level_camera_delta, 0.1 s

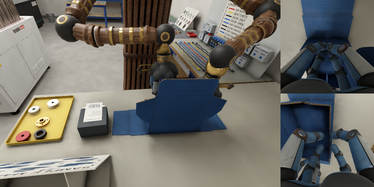R 138 439 516, 11 98 -15, 64 5 77, 36, tips 0 -27 179, 28 0 179, 0 29 179, -30 1 180. L 301 472 456, 0 100 2, 78 2 -63, 0, tips 0 7 179, 9 -2 180, 0 -10 179, -9 0 179. Base. Camera 549, 4 64 76, 100 -6 0

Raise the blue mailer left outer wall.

R473492480506500504497t500500500i498500500m500499499r503499499 L499513502501500500500t500476483i463502472m500534475r534500474 B500500500
